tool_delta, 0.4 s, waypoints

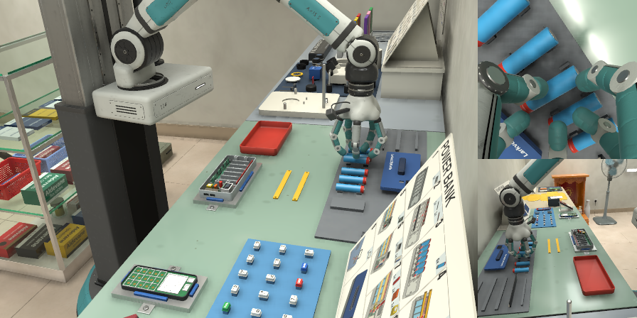R 266 533 1104, -2 100 -5, 33 6 94, 32, tips 0 -27 143, 34 -8 146, 13 18 143, -13 18 143, -35 -9 146. Base. Camera 1343, -3 44 90, 100 7 0

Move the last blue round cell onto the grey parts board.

R501499502500500500501t500499501i489500496m500500500r500500500l511501496 B500500500
